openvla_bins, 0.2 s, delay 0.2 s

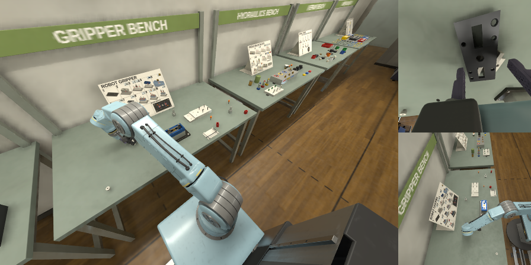R -454 52 812, 14 61 78, 44 -74 51, 72. Base. Camera 663, 0 -68 -73

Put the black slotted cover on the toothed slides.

129 130 131 128 128 128 254 128 128 128
